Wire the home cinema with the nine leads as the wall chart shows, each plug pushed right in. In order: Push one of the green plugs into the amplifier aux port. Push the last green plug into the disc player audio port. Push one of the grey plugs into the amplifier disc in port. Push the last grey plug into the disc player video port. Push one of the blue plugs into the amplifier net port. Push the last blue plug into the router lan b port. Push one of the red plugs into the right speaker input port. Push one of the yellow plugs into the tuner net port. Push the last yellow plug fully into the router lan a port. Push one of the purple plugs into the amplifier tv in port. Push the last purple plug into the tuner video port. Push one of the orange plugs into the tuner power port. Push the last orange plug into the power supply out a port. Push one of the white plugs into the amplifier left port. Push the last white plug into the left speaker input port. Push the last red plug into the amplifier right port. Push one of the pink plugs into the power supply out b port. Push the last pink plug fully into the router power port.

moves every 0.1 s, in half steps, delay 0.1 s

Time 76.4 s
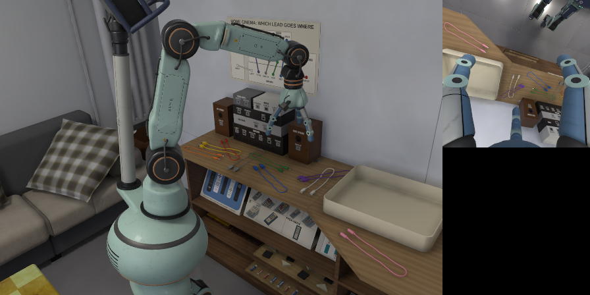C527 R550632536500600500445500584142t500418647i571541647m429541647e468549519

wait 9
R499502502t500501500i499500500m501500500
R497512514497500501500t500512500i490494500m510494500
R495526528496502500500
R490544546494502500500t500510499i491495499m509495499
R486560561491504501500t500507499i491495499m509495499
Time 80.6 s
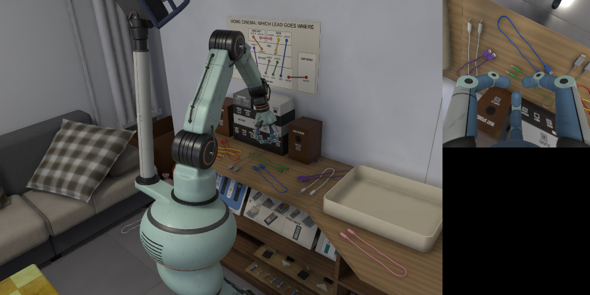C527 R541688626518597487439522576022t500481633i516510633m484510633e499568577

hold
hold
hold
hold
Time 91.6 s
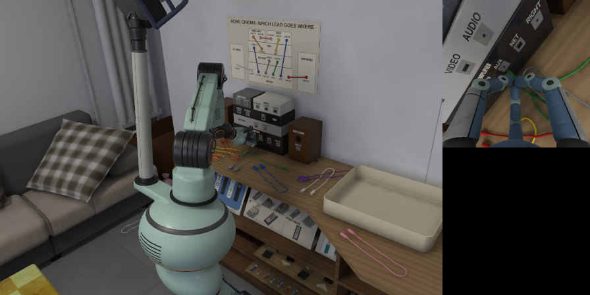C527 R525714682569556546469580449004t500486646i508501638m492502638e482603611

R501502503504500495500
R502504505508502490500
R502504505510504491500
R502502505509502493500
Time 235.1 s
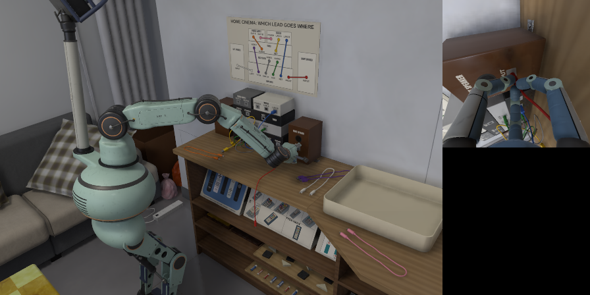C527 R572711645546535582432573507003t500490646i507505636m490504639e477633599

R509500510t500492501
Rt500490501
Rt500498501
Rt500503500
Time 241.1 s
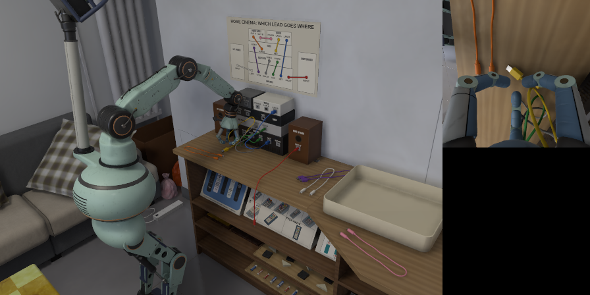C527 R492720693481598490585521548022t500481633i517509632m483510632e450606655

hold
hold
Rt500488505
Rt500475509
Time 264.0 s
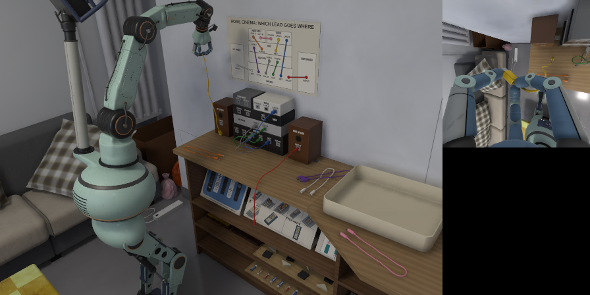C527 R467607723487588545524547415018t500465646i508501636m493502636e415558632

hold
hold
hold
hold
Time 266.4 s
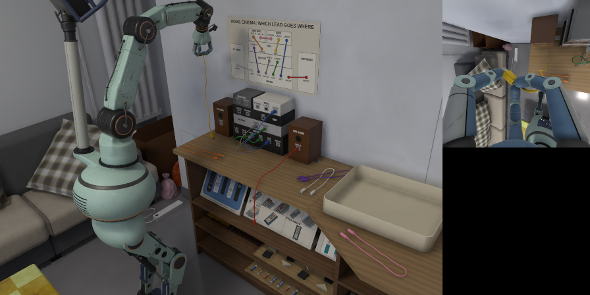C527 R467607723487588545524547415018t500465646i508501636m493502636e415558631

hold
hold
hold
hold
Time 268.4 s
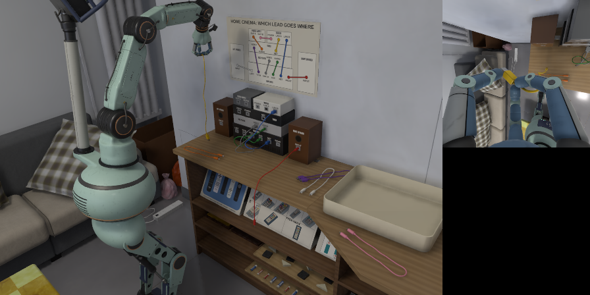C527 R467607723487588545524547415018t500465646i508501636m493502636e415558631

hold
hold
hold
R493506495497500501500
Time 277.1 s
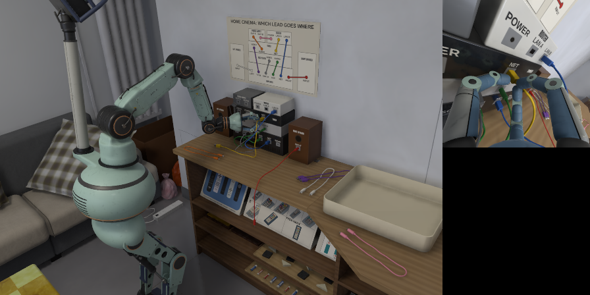C527 R533685684599502510511493401009t500480639i508505636m493506637e447603657

R488498504i512506495m487504494
R467496497499498502500i506503500m494502500
R447496498495494511500i501500502m500501502
R437498500493492523500i498499502m502500502
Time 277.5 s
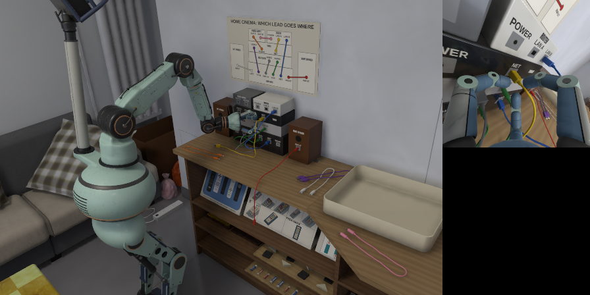C527 R529685685599504512512493401025t500481632i519511631m481510631e444599657

R439506507488486536500
R447514513485482543500
R455518516484480545500
R458520518484478545500
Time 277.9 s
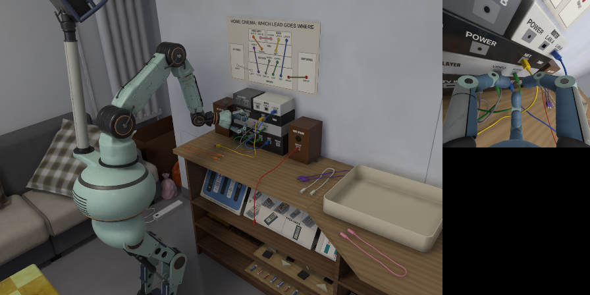C527 R517687687594527520524489403023t500481632i517510632m483510632e438587654

R463522517481476546500
R465522516482474544500
R465522518482472544500
R466522521482472544500
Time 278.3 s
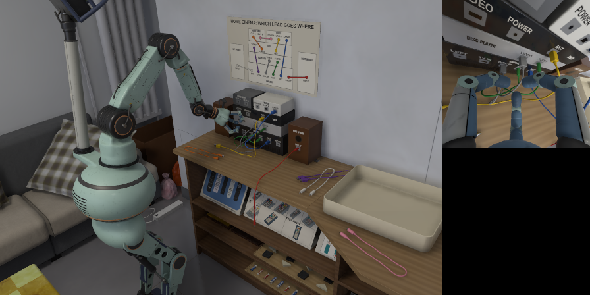C527 R508692691576558529544488411022t500481632i516510632m483510632e434577647

R466522519484474545500
R466524519486476546500
R466524521487480549500
R466524521487482549500
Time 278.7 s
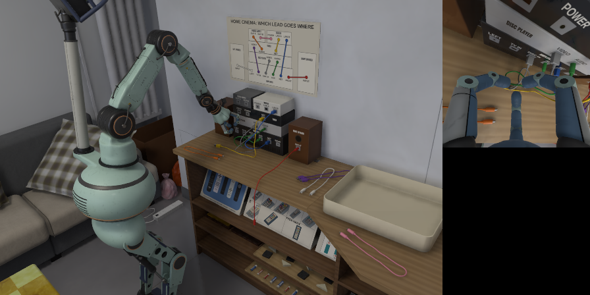C527 R499699695542585532564497424022t500481632i516510632m483510632e435575643

R464524524486476546500
R466524525483468541500
R471526523483464536500
R475530520485466533500
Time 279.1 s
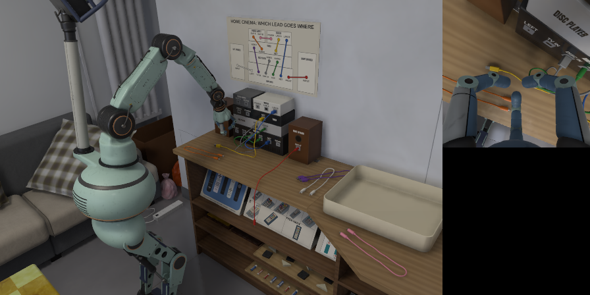C527 R491704699511596527575510435022t500481632i516510632m483510632e438580645

R476534516486470529500
R477536514486472524500
R482542512488476519500
R488546508493484512500
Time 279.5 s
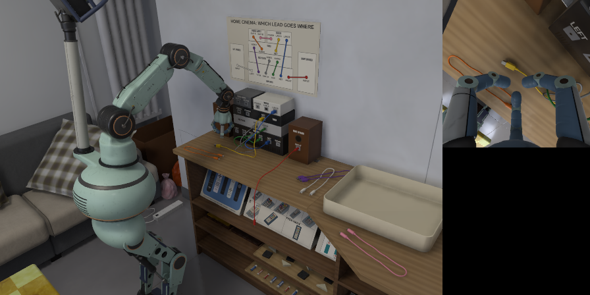C527 R484711702485598515585520452022t500481632i516510632m483510632e444591651

R494542504497492507500
R497534501
R500518500
R500506500
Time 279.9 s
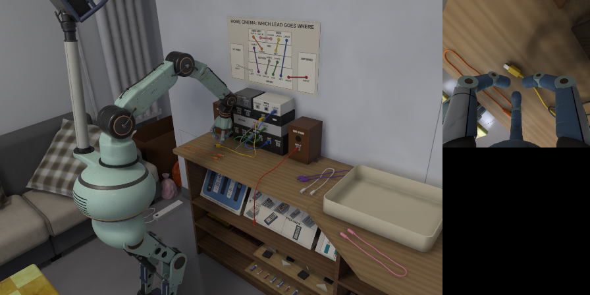C527 R482719703478597510587524458022t500481632i516510632m483510632e447601655

hold
hold
Rt500486505
Rt500476509
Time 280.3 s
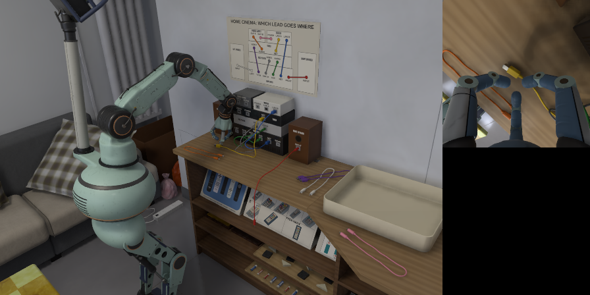C527 R482720703478597510587524458024t500478634i516510632m483510632e448601655

Rt500477507
Rt500483504
hold
hold
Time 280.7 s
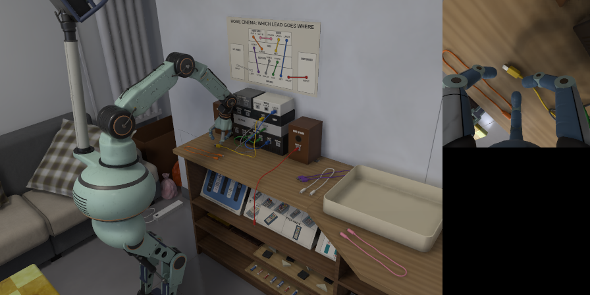C527 R482720703478597510587524458040t500454641i516510632m483510632e448601655

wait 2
Rt500501499
hold
Rt500501499
hold
R500502500
R497514503
R495526507
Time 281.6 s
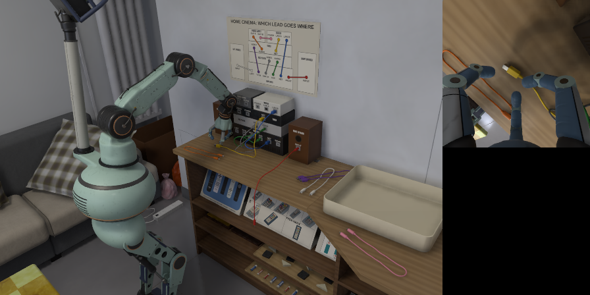C527 R482721703478597510587524458041t500453640i516510632m483510632e448601655

R495532507
R497532503
R498526499
R500520500
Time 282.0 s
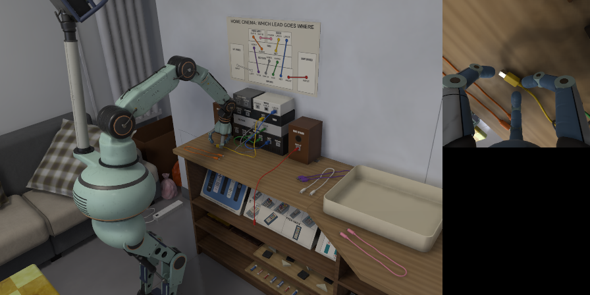C527 R482727705478597510587524458041t500453640i516510632m483510632e448605657

hold
R500502500
hold
hold
Ri493496502m507496502
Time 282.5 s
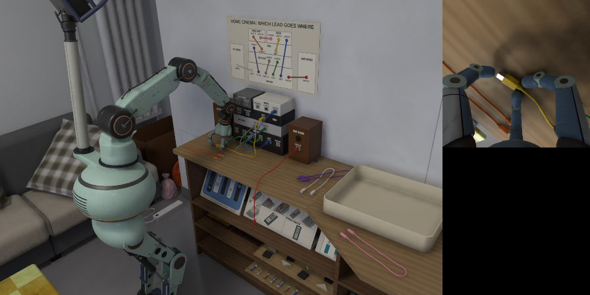C527 R482729704478597510587524458041t500453640i516510632m483510632e449607657

hold
Ri493496502m507496502
Ri491495498m508495499
Ri490494496m509494497
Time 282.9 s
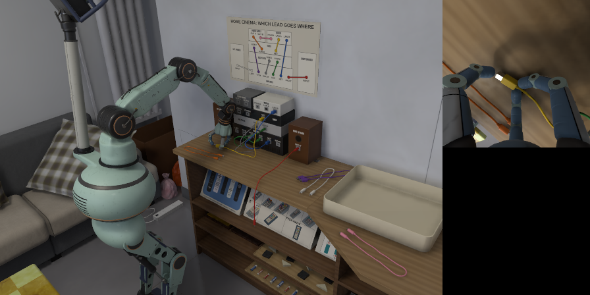C527 R482729704478597510587524458031t500453640i510506635m490506635e449607657

Ri490494495m510495496
Rt500502498i489496494m511496495
Rt500501498
Rt500501498
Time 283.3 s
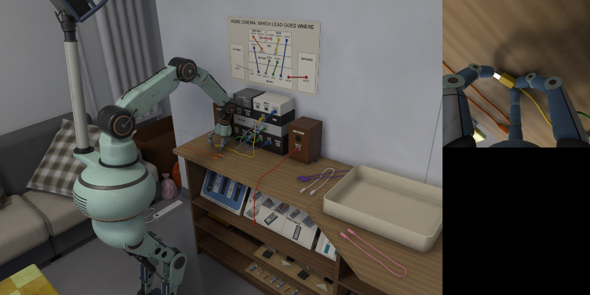C527 R482729704478597510587524458028t500452639i509502636m491502636e449607657

Rt500502498
Rt500505498
hold
R500498500
R500488500t500498504
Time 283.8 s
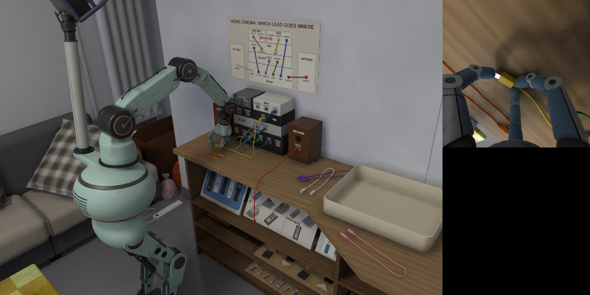C527 R482729704478597510587524458026t500454637i509502636m491502636e449607657

R500476500t500499505
R500462500t500499505
R498454499t500500503
R500458500t500501500
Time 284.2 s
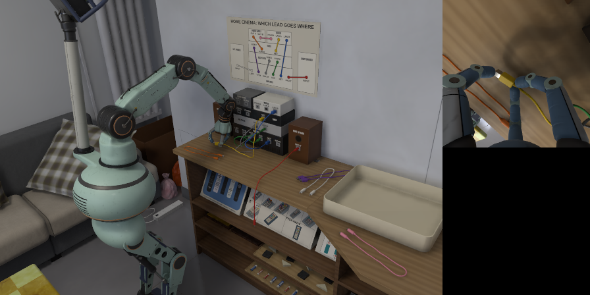C527 R482723704478597510587524458027t500453642i509502636m491502636e447601656

R500468500t500499498
R500484500500500500500
hold
Rt500499501
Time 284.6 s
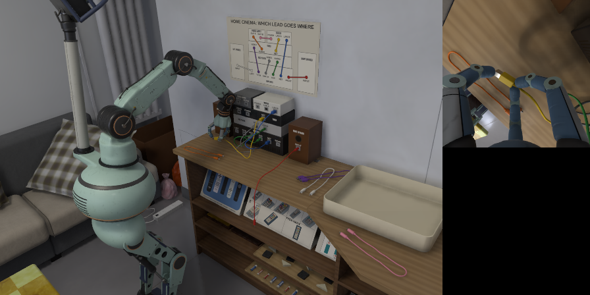C527 R481717704478597510588524458027t500452641i509502636m491502636e446599655

hold
hold
hold
hold
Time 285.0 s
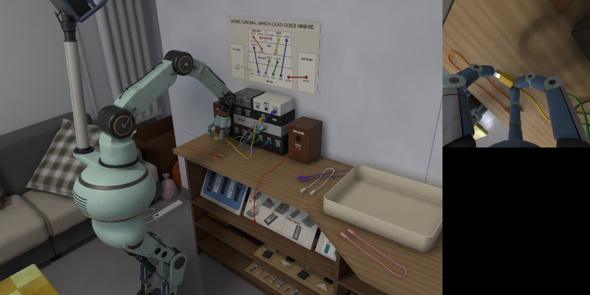C527 R481717704478597510588524458028t500451642i509501636m491502636e446599655

Rt500498500
Rt500518498
Rt500524497
Rt500524497
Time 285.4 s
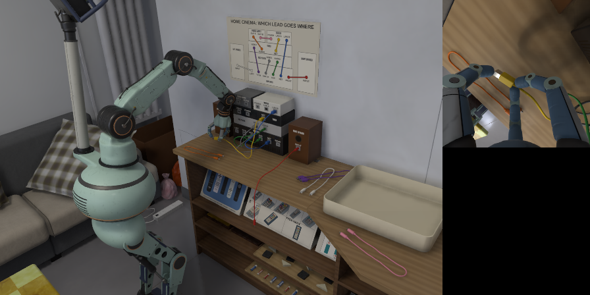C527 R481717704478597510588524458024t500457642i509502636m491503636e446599655

Rt500523495i489495492m510496493
Rt500523495m510493492
Rt500524494
Rt500523494
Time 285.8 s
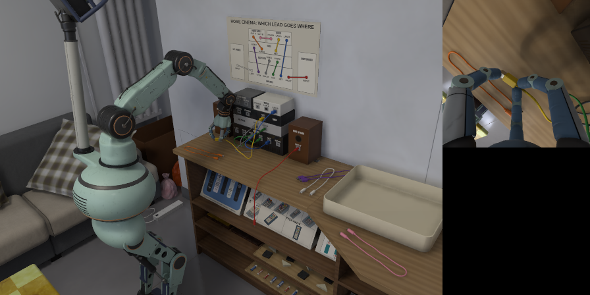C527 R481717704478597510588524458023t500463645i509506637m491507638e446599655

hold
hold
hold
hold
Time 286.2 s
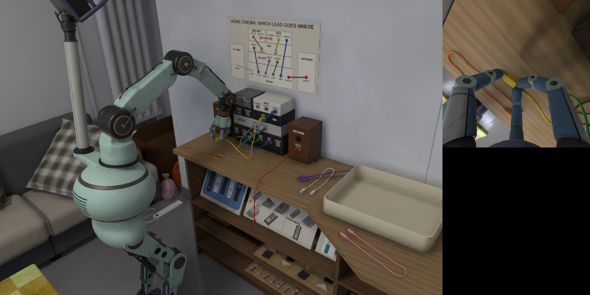C527 R481717704478597510588524458021t500466647i509506637m490507638e446599655

hold
R500484500502502501500
R503468497502506501500
R512454487507516503500
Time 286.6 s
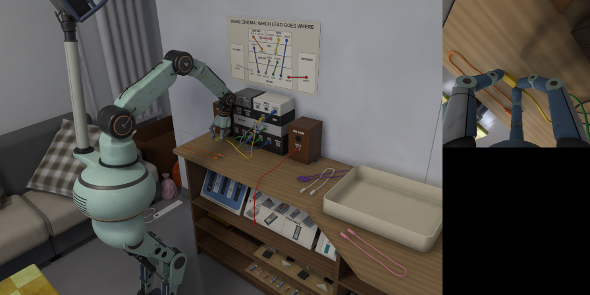C527 R481716704478597511587524458021t500467646i509506637m490507638e446598654

R519450480511526505500
R528446475517534507500
R531446472519540508500
R533446468519544506500
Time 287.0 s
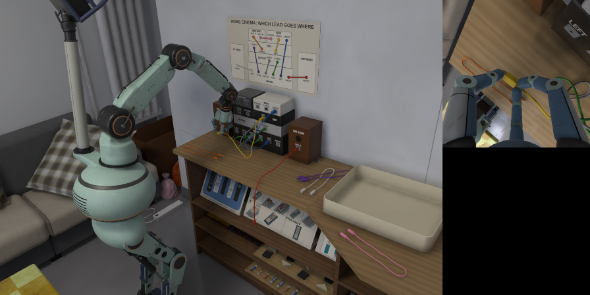C527 R485705701478595523578531445021t500467646i509506637m490507638e446589647

R531446467519544506500
R531450467519544506500
R533450466520544504500
R533452466518544503500
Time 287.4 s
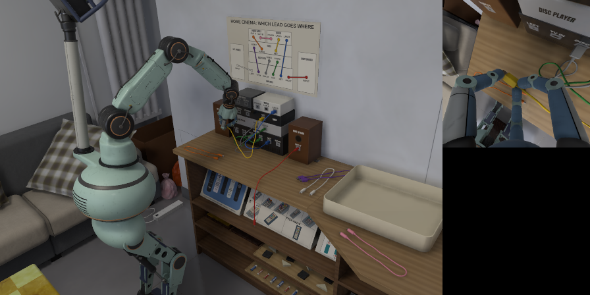C527 R492694695486589543555543428021t500467646i509506637m490507638e445580637

R534454464517546505500
R533460466517546505500t500492506
R533464466518546503500m510498494
R534466464516546502500t500483508i490498493
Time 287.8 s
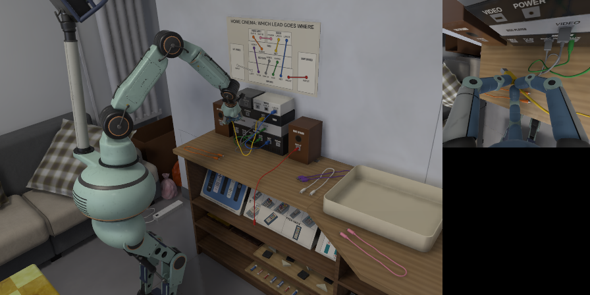C527 R500684688500582557527555421007t500481642i507502635m491501636e442572628

R534468464516546504500t500495500
R536472465516546504500t500502498m510500494
R536476465516546504500
R536480465514546503500
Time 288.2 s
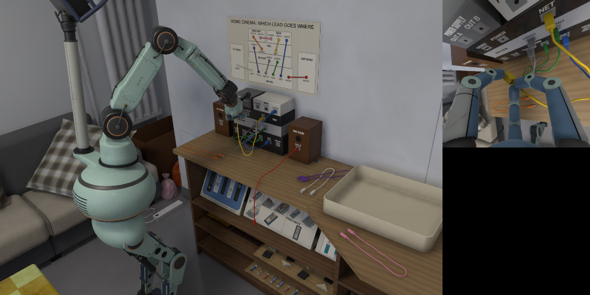C527 R508676680519575563497565424014t500470647i507501635m492500635e438567623

R538484464514548503500
R539484468514546503500
R539486473514542503500
R541490480511536505500
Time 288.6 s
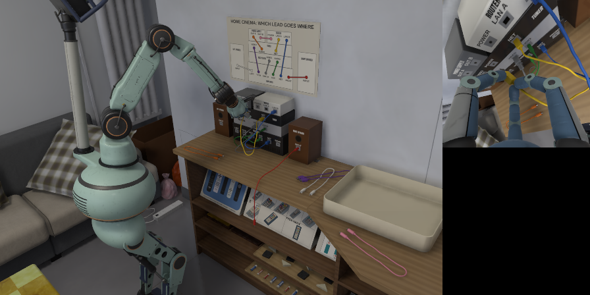C527 R518672671541568560468573439013t500472646i507501635m492500635e436564620

R541492489507532503500
R543494507506524500500
R540498518504514500500
R532502522502506501500
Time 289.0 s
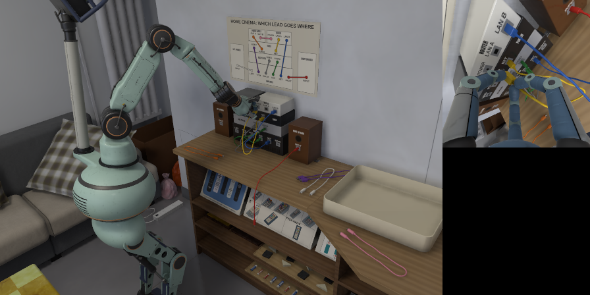C527 R526670670551566555456575451013t500472646i507501635m492500635e437565621

R522502520
R511500511
hold
hold
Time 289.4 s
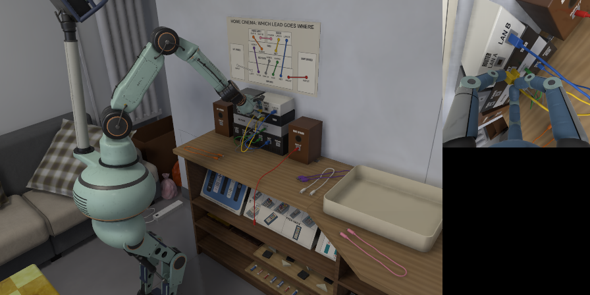C527 R532671674552566554454575453013t500472646i507501635m492500635e440568622

hold
hold
Rt500511495
Rt500514495
Rt500515494
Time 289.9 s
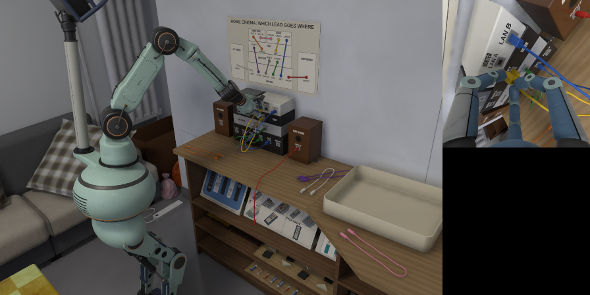C527 R532671674552566554454576453011t500474645i507501635m492501635e440568622

Rt500513494
Rt500508495
Rt500501497
hold
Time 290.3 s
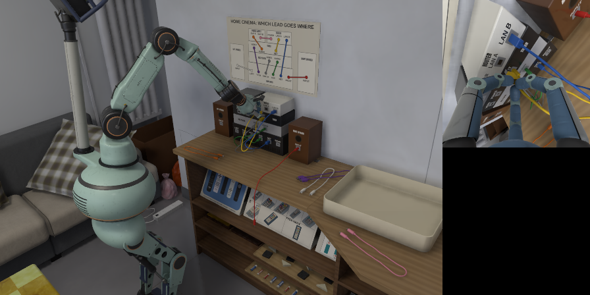C527 R532671674552566554454576453004t500487640i507503635m492503636e440568622

hold
Rt500497499
Rt500494499
Rt500492499
